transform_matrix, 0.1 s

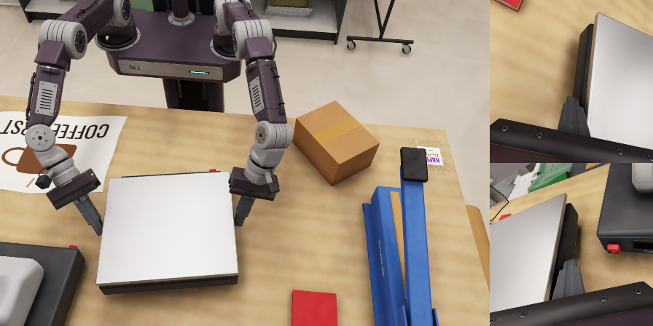R 701 -79 66, 51 53 -68, 44 -84 -32, 0. L 642 264 69, 33 -25 -91, 7 -95 29, 0. Camera 1172 304 1003, -61 -4 -79, -9 100 2
right matrix: 0.741 0.438 0.509 0.701 0.132 -0.839 0.528 -0.079 0.658 -0.324 -0.679 0.066; gripper: 0.000
left matrix: 0.940 0.075 0.333 0.642 0.164 -0.954 -0.250 0.264 0.299 0.290 -0.909 0.069; gripper: 0.000

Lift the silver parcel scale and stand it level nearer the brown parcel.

right matrix: 0.734 0.459 0.500 0.698 0.125 -0.815 0.566 -0.066 0.667 -0.354 -0.656 0.076
left matrix: 0.937 0.058 0.344 0.643 0.164 -0.944 -0.287 0.253 0.308 0.325 -0.894 0.079
